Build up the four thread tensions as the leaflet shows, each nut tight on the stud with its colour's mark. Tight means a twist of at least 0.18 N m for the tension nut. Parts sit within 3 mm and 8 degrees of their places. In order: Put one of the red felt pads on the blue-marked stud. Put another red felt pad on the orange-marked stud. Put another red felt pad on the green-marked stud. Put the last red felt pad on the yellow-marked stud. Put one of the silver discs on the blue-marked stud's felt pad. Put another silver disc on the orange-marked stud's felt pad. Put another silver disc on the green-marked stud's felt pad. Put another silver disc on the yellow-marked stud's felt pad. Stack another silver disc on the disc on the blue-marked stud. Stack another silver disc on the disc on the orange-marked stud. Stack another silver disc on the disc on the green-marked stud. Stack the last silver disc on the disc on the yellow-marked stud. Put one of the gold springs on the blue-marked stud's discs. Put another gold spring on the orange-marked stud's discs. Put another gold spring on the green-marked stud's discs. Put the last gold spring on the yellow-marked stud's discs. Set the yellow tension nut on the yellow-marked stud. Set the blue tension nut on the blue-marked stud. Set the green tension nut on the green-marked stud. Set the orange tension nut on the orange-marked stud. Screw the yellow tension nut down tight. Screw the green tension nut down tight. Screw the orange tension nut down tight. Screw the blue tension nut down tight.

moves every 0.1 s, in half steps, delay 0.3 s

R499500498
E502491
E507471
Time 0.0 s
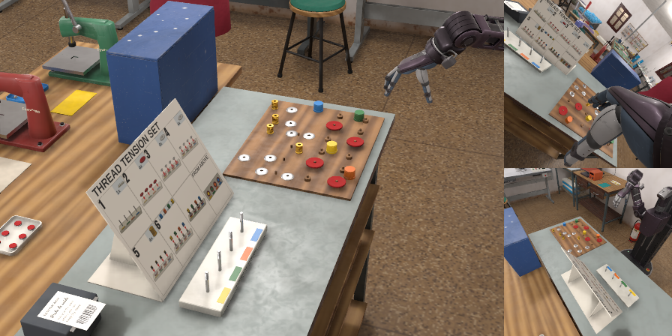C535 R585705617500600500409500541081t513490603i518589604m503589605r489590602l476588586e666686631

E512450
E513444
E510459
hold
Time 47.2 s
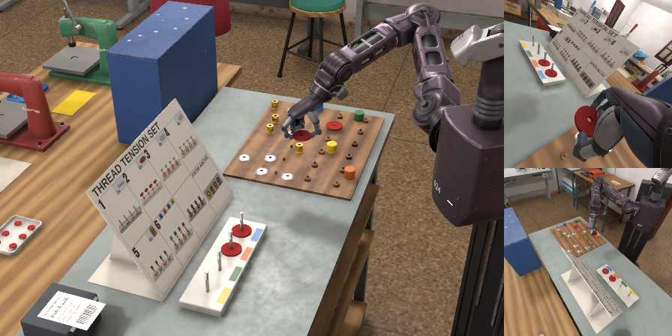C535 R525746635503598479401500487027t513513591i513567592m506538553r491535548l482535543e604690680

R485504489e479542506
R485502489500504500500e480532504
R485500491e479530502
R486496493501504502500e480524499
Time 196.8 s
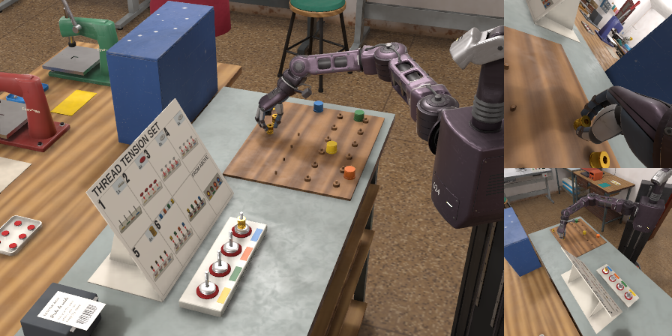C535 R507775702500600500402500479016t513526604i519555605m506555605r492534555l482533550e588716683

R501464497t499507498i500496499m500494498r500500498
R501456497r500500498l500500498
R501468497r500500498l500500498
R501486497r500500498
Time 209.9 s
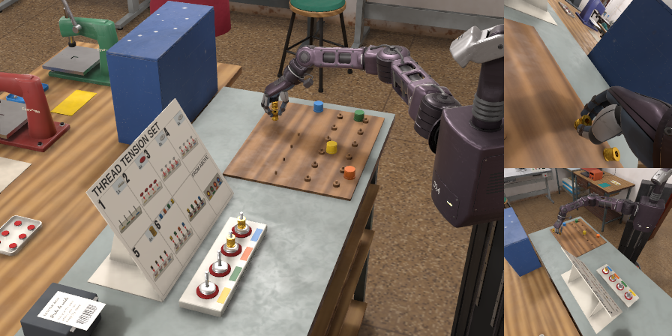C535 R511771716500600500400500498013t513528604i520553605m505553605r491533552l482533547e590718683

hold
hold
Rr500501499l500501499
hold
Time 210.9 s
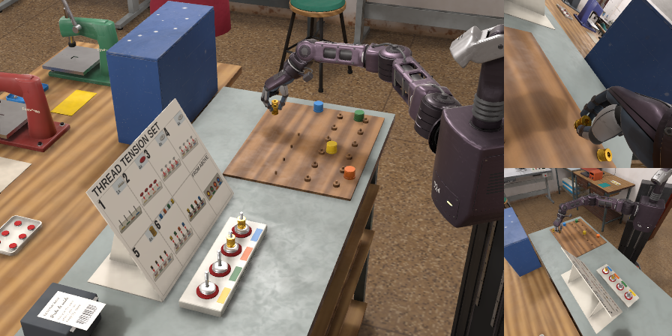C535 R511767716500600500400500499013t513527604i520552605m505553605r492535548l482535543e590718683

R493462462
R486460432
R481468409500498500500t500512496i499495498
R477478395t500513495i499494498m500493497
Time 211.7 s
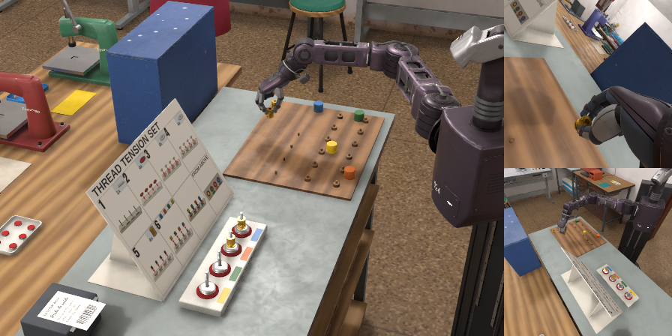C535 R506759694500600501400500497012t513527604i520551604m505553605r492536547l482535543e594716684

R474492388
R475494389499498498500
R477494389499496498500
R477494389500496500500
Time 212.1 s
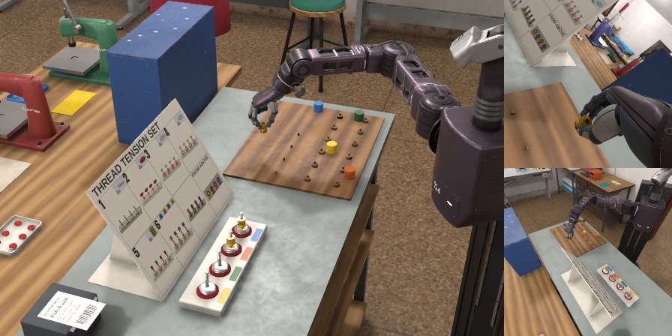C535 R500757668500600500400500494012t513528604i519552604m505553605r492536547l482535543e589715683

R478492390498496501500
R477492389498496501500
R478494390500496500500
R477494389500496500500
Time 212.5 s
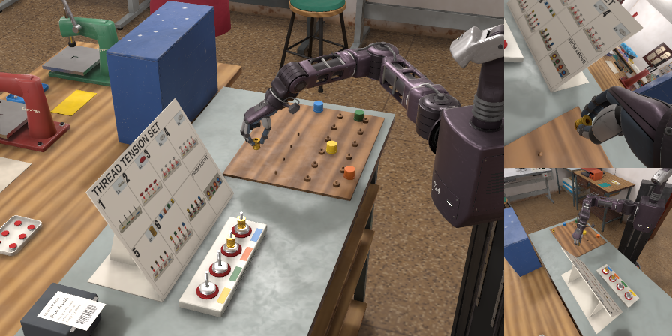C535 R495756645500600500400500492012t513528604i519552604m505553605r492536547l482535543e577715680

R475492389500496500500
R478492390t500511497i499495499m500492497
R478492390500498500500t499509497i500496499m500493497
R478494390500496500500
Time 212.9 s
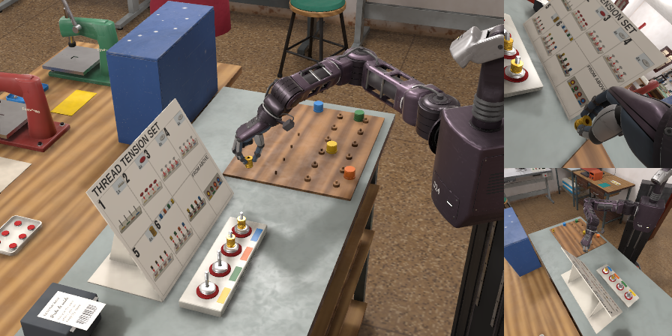C535 R490754621500600500401500489012t513528604i519552604m505553605r492536547l482535543e560715672

R478494390t500509497m501494497
R479494390501496502500
R479492388501496502500i499497499m500494498
R479492388498496501500
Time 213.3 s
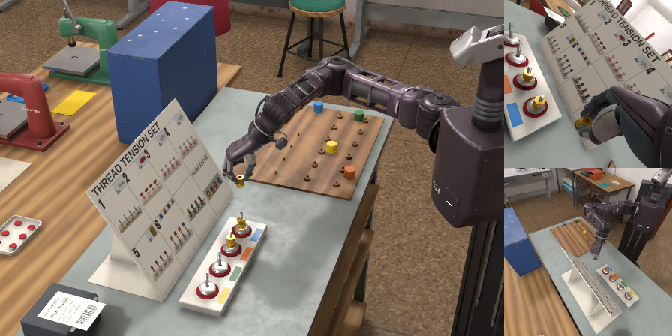C535 R485753601501600500401501487013t512527604i520551605m505553605r492536547l482535543e548715662

R477492389
R478494390501498502500t501511496i499496498m500493497
R478496392501498502500t501513496i499495498m500492497
R481502400t501514495i499494498m500491496
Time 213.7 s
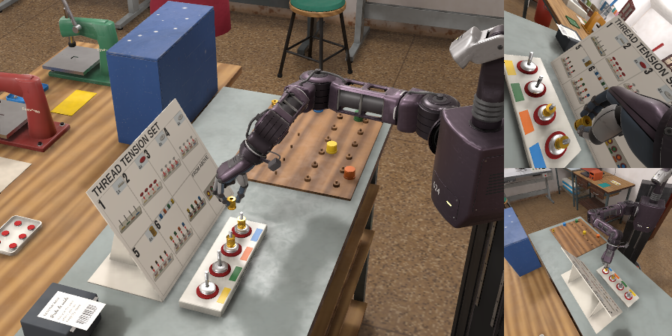C535 R480752578501600500401501485013t512527604i520551605m505553605r492536547l482535543e534716645

R483508410499496503500
R488518434
R492522460
R497514482
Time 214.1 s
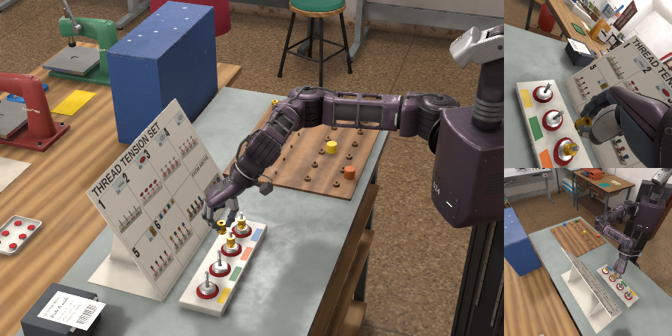C535 R475752555500600500401500484012t512527603i520551604m505553605r492536547l482535543e526716624

R501504493t501508498i499498500m500493498
R504500499500500500500
Ri499497499
hold
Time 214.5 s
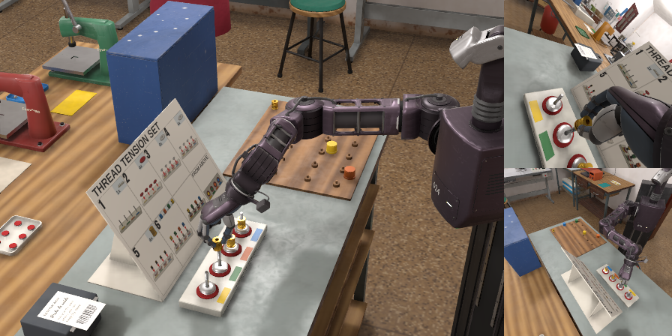C535 R473756548500600500402500483012t512528603i520551604m506553605r492536547l482535543e525718614

R503500501
R505502502e500492504
R505504502e500490504
R504504499e499486503
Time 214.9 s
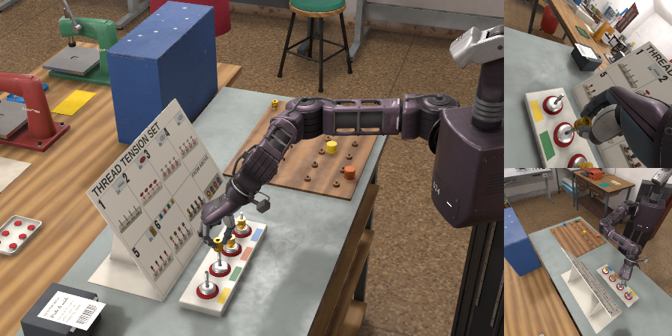C535 R473756548500600500402500483013t512526604i519551604m506553605r492536547l482535543e525718614

R502508499e499492498
R502510499e498494501
R502508499
hold
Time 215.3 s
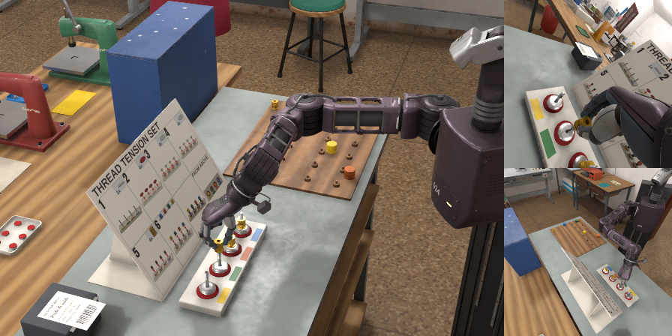C535 R474757548500600500402500483013t512526604i519551604m506553605r492536547l482535543e525716615

hold
hold
Rt502510497i499498499m499494497
R504498499
R506498500
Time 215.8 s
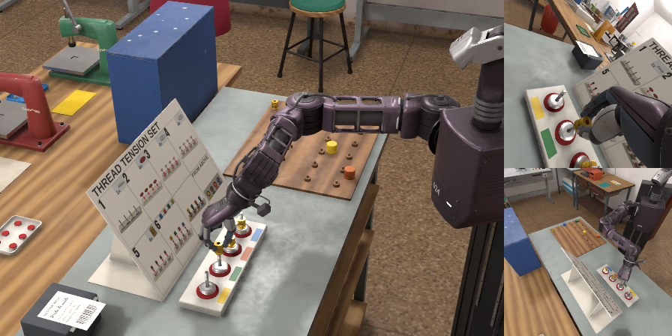C535 R474759548500600500402500483013t512526604i519551604m506553605r492536547l482535543e525715615

hold
hold
hold
R502522499e499504498
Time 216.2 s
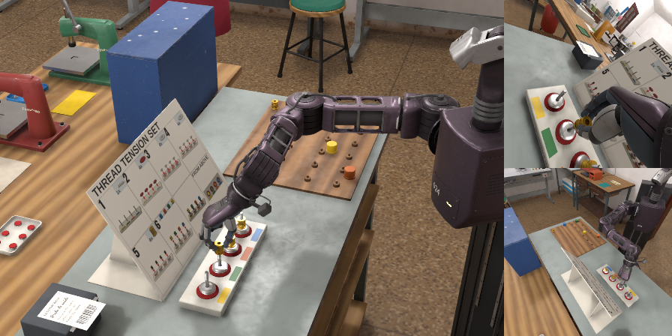C535 R474759549500600500402500483013t513527604i519552604m505553605r492536547l482535543e525715615

R502542499t499509497e499502498
R502546499
R504536499t499507498m500495498
R504520500t500502500i500499500m500498500
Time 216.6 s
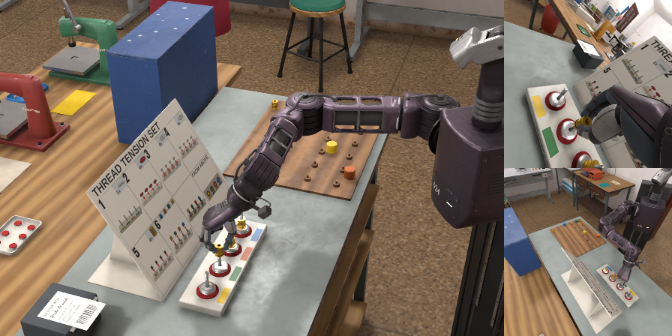C535 R474762549500600500402500483013t514527604i519552604m505553605r492536547l482535543e525716616

Rt501499500i500501500m500501500
R504500499t501497500i500503500m500503500
Rt500495500i500505500m500505500
Rt499491500i500509500m500508499r500500503l501498502
